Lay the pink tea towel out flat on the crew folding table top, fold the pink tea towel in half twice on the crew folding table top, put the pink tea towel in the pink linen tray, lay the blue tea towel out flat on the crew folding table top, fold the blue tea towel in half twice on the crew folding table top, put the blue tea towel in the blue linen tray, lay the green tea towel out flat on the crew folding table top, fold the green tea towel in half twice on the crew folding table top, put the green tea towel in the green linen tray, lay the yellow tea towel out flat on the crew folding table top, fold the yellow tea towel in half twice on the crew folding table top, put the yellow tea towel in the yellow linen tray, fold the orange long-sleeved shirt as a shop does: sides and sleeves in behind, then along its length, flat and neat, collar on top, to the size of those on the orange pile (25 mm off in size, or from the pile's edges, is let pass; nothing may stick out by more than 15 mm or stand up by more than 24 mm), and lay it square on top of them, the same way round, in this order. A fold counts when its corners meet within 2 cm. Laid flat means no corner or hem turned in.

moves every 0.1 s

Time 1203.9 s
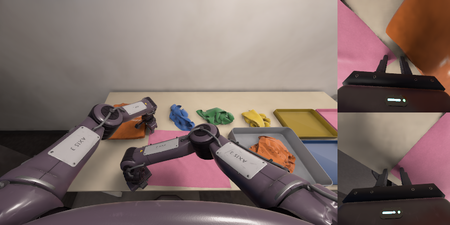C550 R465688285500600500573500568034e531589297 L468688368500600500432500573034e449577307 E500550

hold
hold
R501504499499500501496 L501505497500500500495
hold
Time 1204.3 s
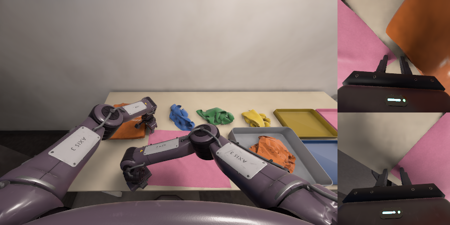C550 R465688285500600501573499568034e531589297 L468688368501600500431501573034e449577307 E500550

hold
R501504499500500500506 L500505498
R500504499499500500504 L499505498501500501495
R501504499 L500505498
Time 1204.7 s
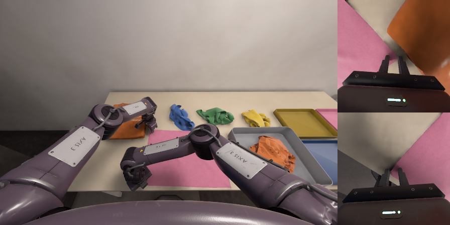C550 R465688285500600501573499568024e531589297 L468688368501600500432501573024e449577308 E500550

R501504499499500501504 L500505498500500501494
L500505497
R501504499500500500505 L500505497501500501495
R502504500 L500505496
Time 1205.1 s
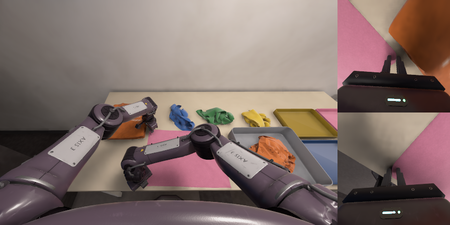C550 R466688285500600501573499568014e531589297 L469688367500600500432500573014e448577308 E500550

R502504500499500500496 L500505497500500500496
L500504496
R502504500499500501497 L500504497500500501496
L501504496
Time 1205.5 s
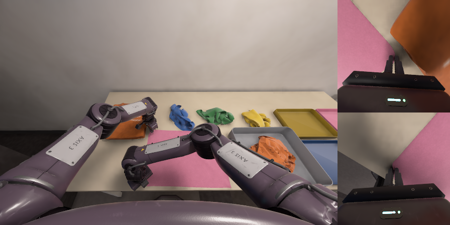C550 R466688286500600500573499568005e532588297 L469688366501600499432501573005e448576308 E500550

R502505500 L501504497
R503505500500500500495 L501504496501500500495
R503505501 L502504495
R503505501 L502504496
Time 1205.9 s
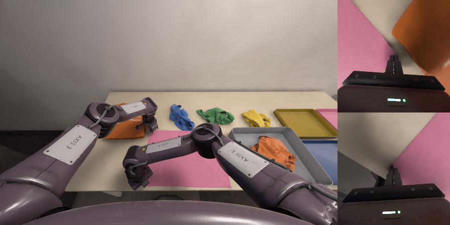C550 R467688286500600500573500568002e533588298 L470688366500600501432500573002e446575308 E500550

R504505501 L502504496
L502504496499500500500
hold
hold
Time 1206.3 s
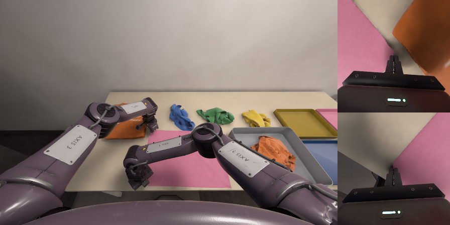C550 R467688286499600500573501568002e533588298 L470688366500600500432500573002e447576308 E500550

hold
hold
Le502506497
Le503510496
Le503511495
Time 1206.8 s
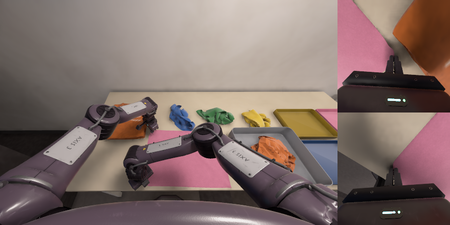C550 R467688286499600500573501568002e533588298 L470688366500600500432500573002e447578307 E500550

Le503511495
Le504510495
hold
Le504508496
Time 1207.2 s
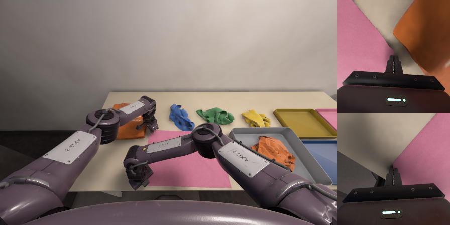C550 R467688286499600500573501568002e533588298 L470688366500600500432500573002e448581306 E500550

hold
Le503508496
hold
Le499507496
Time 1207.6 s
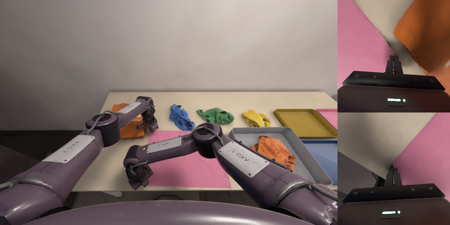C550 R467688286499600500573500568002e533588298 L470688366500600500432500573002e448584304 E500550

hold
Le497507496
Le495509495
Le495509495
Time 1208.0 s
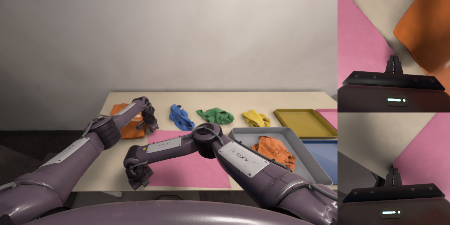C550 R467688286499600500573501568002e533588298 L470688365500600500432500573002e446588303 E500550

Le495509495
Le495510494
Le496511493
Le497511492
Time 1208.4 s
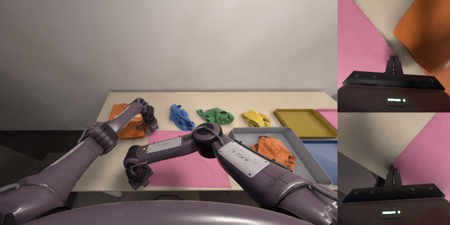C550 R467688286499600500573500568002e533588298 L470688365500600500432500573002e443592300 E500550

Le498512491
Le498513490
Le499514490
R504503500 L500503498500499501500
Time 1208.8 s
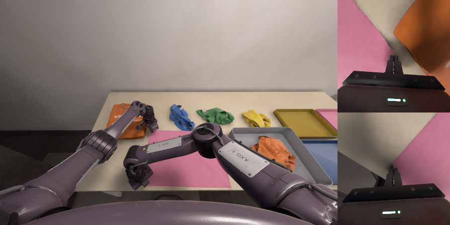C550 R467688286499600500573500568002e533588298 L470688365501600500432500573002e442598295 E500550

R504501500501502500500 L500501499499498501500
R503497500502504502500 L502496499498497502500
R503491498503505503500 L504490499497495503500e510492505
R503486498504507504500 L505485500496493504500e513489507
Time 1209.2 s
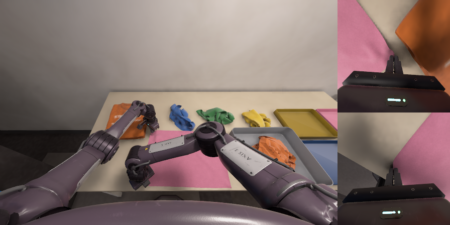C550 R468687286498600502576500565002e536588298 L471687364499600497429501571002e444597295 E500550

R503485498505509504500 L505484499496491505500e514486510
R505485499504511505500 L505484500497488506500
R505485499503513506500 L505483500497486506500
R505484499502516506500 L506483500497485506500
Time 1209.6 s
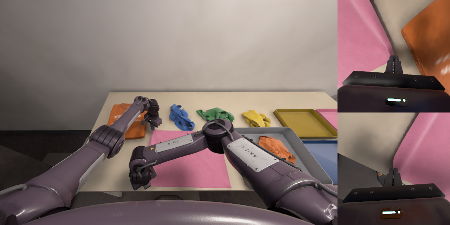C550 R469680286492599509584502554002e543587301 L473680365492599491419499558002e449593299 E500550

R506484498502517506500 L507483500498484506500
R507484498502517506500 L506484500498483507500e512488506
R506485498502516506500 L506484499498483507500
R505485499503516506500 L506484498498483506500
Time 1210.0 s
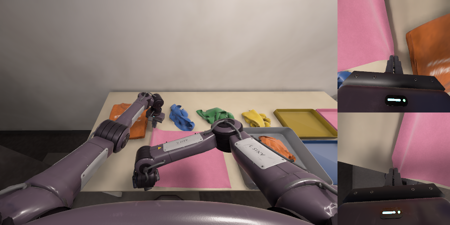C550 R472671285484598516595511528002e550588302 L476671365485597483406492534002e454588301 E500550

R506485499503517506500 L505483499499484506500e510489504
R506485498502517506500e509497502 L505484499498484507500e510493502
R506486498502515506500e504491506 L506485499498485506500
R505490499501512504500e500488507 L505488498499488505500
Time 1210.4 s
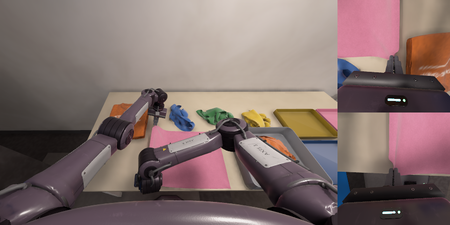C550 R474664285480595524598519505002e553587303 L478664366481595476402483511001e458585302 E500550

R503494499500508503500e499489505 L502492499500492503500
R501497499500505501500e499492504 L501496499500495502500e503497501
hold
R500501498500500500500
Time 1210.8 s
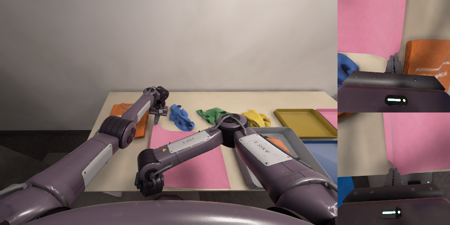C550 R475662285480595526598521496002e552584304 L479662366480594474402480503001e459584302 E500550

hold
hold
R500501499
hold
L498499497
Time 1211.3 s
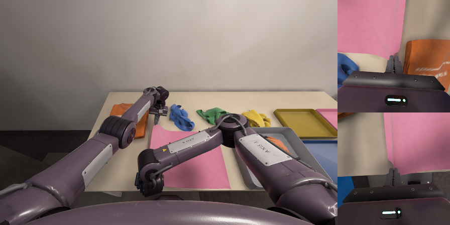C550 R475662285480595526598522497002e552584304 L479662366480594474402480503001e459584302 E500550

hold
hold
hold
hold
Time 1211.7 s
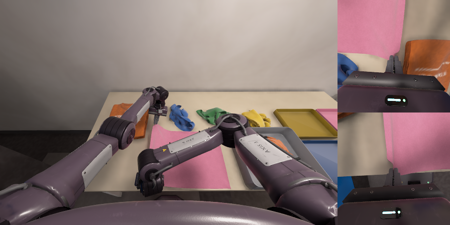C550 R475662285480595526598522497002e552584304 L478662366480594474402480503001e459585302 E500550

B500495500
B499483500
B499468500
B499457500
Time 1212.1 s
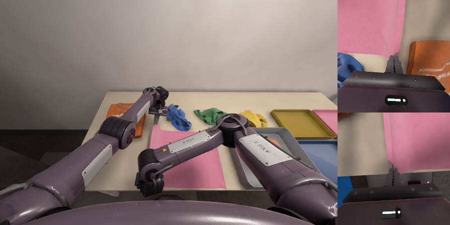C550 R477662286481595526598521497002e553584304 L480662366481595474402481503001e459585302 E500550

B498452500
B498455500
B499464500
B499478500
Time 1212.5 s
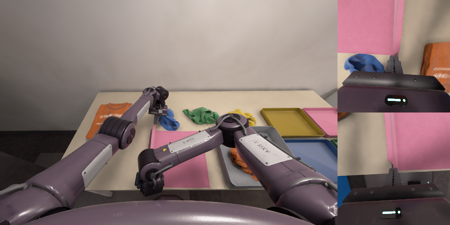C550 R474662286479594526597522497002e550584304 L477662366479594474402479503001e457585302 E500550

L494501498500500499500
B500500500
B500500500
B500498500
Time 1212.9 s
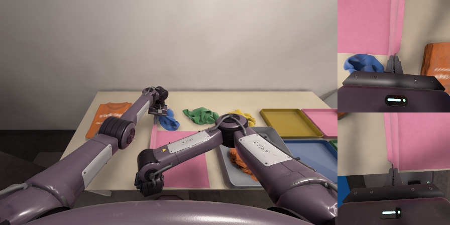C550 R476662285480595526598521497002e553584304 L479662366481595474402481503001e460585302 E500550

B500496500
B500494500
B500493500
B500493500
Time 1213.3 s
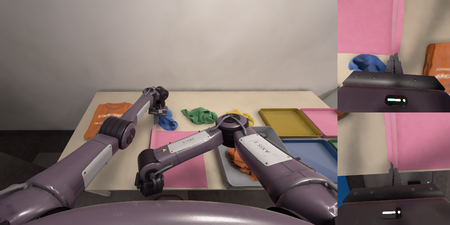C550 R475662285480595526598522497002e552584304 L478662366480594474402480503001e459585302 E500550

B500493500
B499492500
B499492500
B500491500
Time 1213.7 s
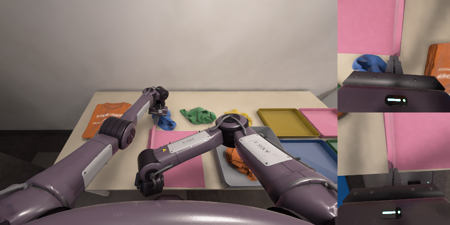C550 R475662285480595526598522497002e552584304 L479662366480594474402480503001e459585302 E500550

B500490500
B500490500
B500490500
B500489500
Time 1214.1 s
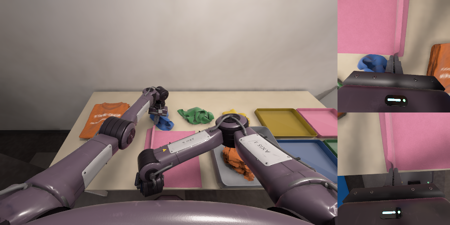C550 R475662285480595526598522497002e552584304 L478662366480594474402480503001e458585302 E500550

B499489500
L500500498 B499489500
B499490500
B500490500
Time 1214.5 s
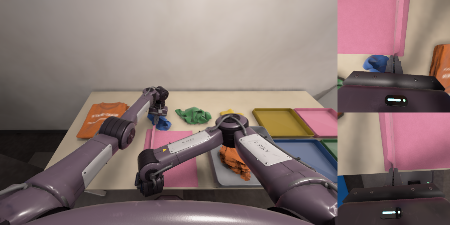C550 R475662285480595526598522497002e552584304 L478662366480594474402480503001e458585302 E500550

B500490500
B500490500
B500491500
B500492500
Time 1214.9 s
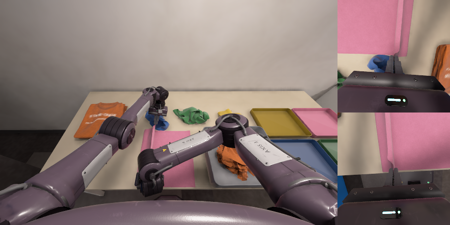C550 R475662285480595526598522497002e552584304 L478662366480594474402480503001e459585302 E500550

B499493500
B499494500
B500495500
B500496500
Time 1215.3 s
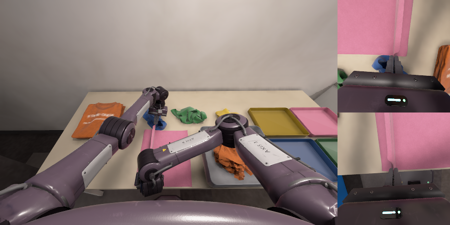C550 R474662286479594526598522497002e549584305 L477662366480594474402480503001e456585303 E500550

B500498500
B500499501
hold
B500500500
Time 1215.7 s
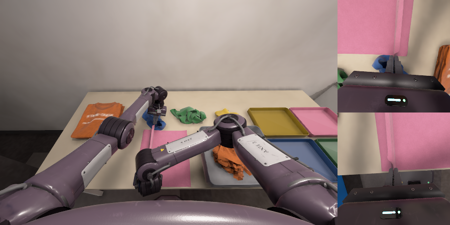C550 R473662286480595526598522497002e548584304 L476662366480594474402480503001e455585302 E500550

hold
hold
hold
B500499500
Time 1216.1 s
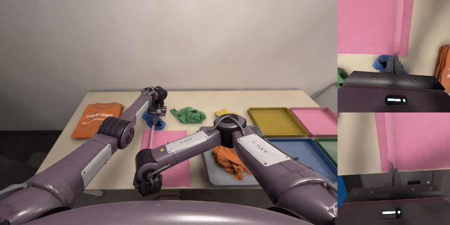C550 R473662286480595526598522497002e548584304 L476662366480594474402480503001e455585302 E500550

B500498500
hold
B500498500
B500497500
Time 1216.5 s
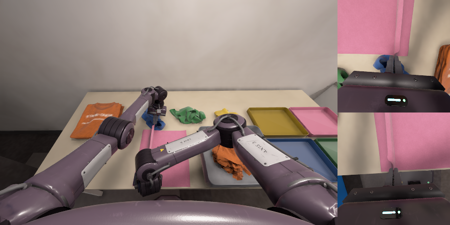C550 R472662286480595526598522497002e547584304 L475662366480594474402480503001e454585302 E500550

B500496500
B500496500
B499495500
B499495500
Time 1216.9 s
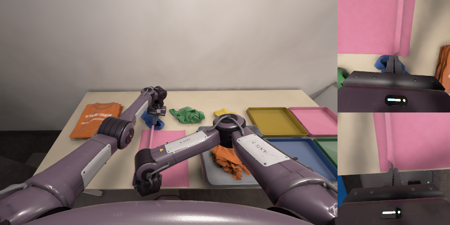C550 R472662286480595526598522497002e546584304 L475662366480594474402480503001e454585302 E500550

L498499497 B500495500
B500495500
B500494500
L499500497 B500495500
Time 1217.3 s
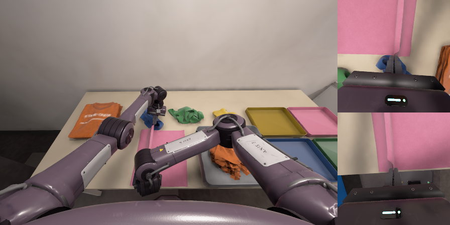C550 R472662286480595526598522497002e546584304 L475662366480594474402480503001e454585302 E500550

B500495500
B500495500
B500495500
B500495500
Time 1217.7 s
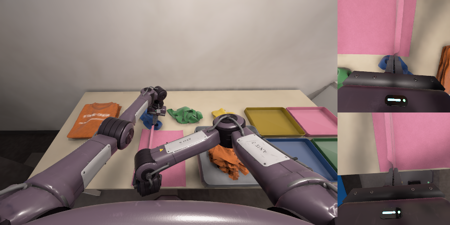C550 R472662286480595526598522497002e546584304 L475662366480594474402480503001e454585302 E500550

B500495500
B500494500
B499494500
B499495500
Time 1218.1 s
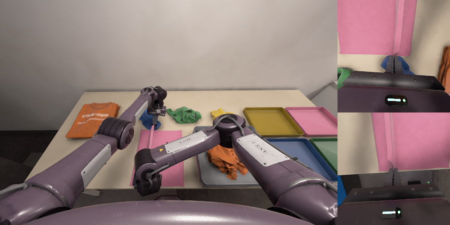C550 R472662286480595526598522497002e546584304 L475662366480594474402480503001e453585302 E500550

B500495500
B500495500
B500495500
B500495500
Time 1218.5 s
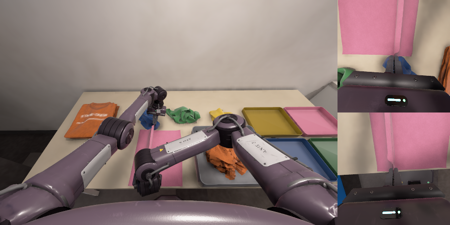C550 R472662286480595526598522497002e546584304 L475662366480594474402480503001e454585302 E500550

B500494500
B500495500
B500495500
B500495500
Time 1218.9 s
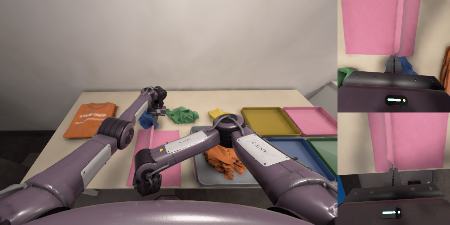C550 R472662286480595526598522497002e546584304 L475662366480594474402480503001e453585302 E500550

B500495500
B500496500
B499496500
B499497500
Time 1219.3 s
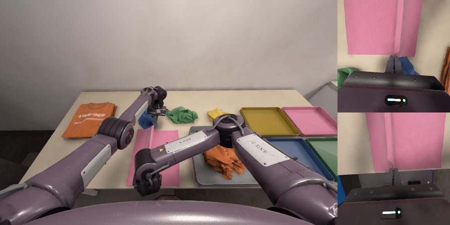C550 R472662286480595526598522497002e546584304 L475662366480594474402480503001e454585302 E500550

B500497500
B500497500
B500497500
B500497500
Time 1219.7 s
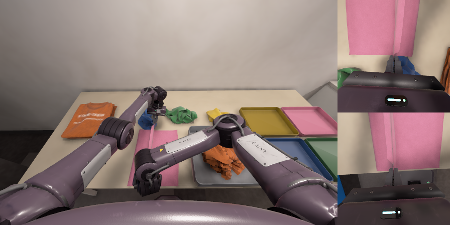C550 R472662286480595526598522497002e546584304 L475662366480594474402480503001e454585302 E500550

hold
B500498500
hold
B500499500
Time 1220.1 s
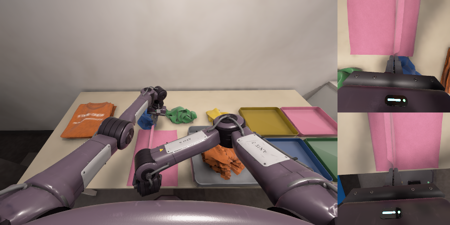C550 R472662286480595526598522497002e546584304 L475662366480594474402480503001e454585302 E500550

hold
hold
B500496500
B499485500
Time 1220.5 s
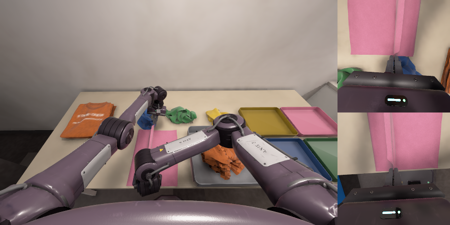C550 R472662286480595526598521497002e547584304 L475662366480594474402480503001e454585302 E500550

B499475500
B499474500
B500484499
hold
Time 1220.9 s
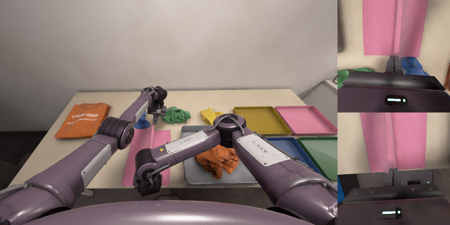C550 R471661286479594526597523497002e544584304 L474661366479594474402479503001e451585302 E500550

hold
hold
hold
hold
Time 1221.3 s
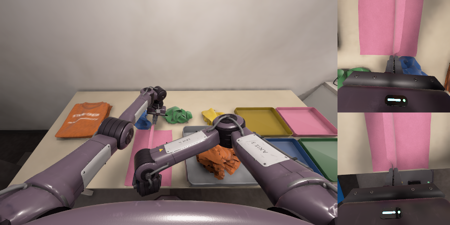C550 R472662286480595526598521497002e547584304 L475662366480594474402480503001e455585302 E500550

hold
hold
hold
hold
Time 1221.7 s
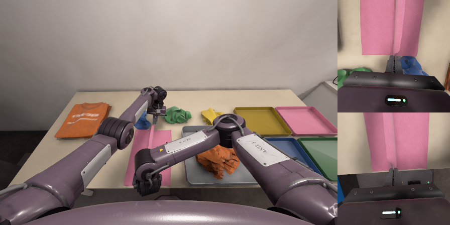C550 R472662286480595526598522497002e546584304 L475662366480594474402480503001e454585302 E500550

hold
hold
R500500499499502501500e511495503 L500499497501499501500
R500501498499504502500e512492505 L500500497502496502500
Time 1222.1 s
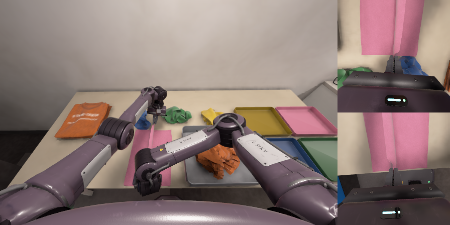C550 R472661286479594525597523495002e546583304 L475661366479594474402479502001e454585302 E500550

R501502498497507503500e514491505 L500501497503492503500
R501502498496511505500e520495503 L501501497504489504500
R502502499495513506500 L502501498505487506500
R503502498495514506500 L502501498505486507500
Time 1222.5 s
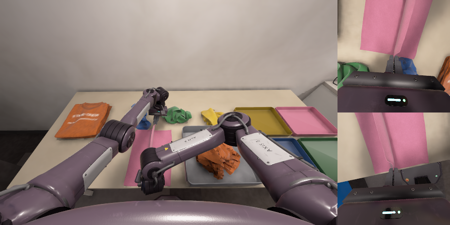C550 R473662286476594523593529477002e550582305 L476662366476594476405472483001e455587301 E500550

R503502498495515507500 L502501498506486507500
R502502498494515507500 L502500497506486506500
R501502497494514507500e531509493 L502501497506486506500
R501502497495514506500e530510491 L502501497506486506500
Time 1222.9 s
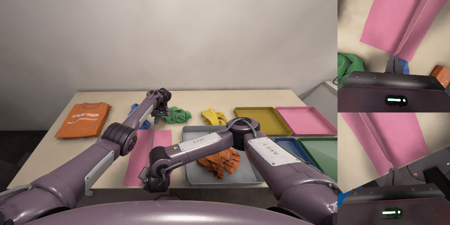C550 R475663285472593521582535455002e558586303 L478663366472594479415465461001e456589299 E500550

R502502499495514506500e529507492 L502501497505486507500
R502502499495515507500e529503493 L501501497505485507500
R502502498495515507500 L501501497506485506500
R502501498495514506500 L501501497506486506500
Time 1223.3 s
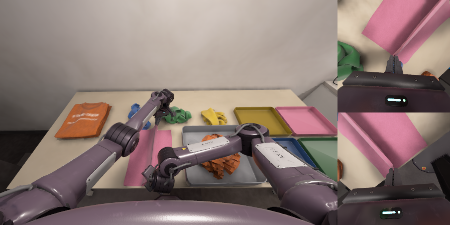C550 R476663285467592521566538435002e565590299 L479663366467592479430462440001e458589299 E500550

R501502498495513506500 L501501496505487506500
R501502499495512506500 L500500496505488506500
R500502499496509504500 L500500496504491504500
R499501499498505502500 L499499497502495502500
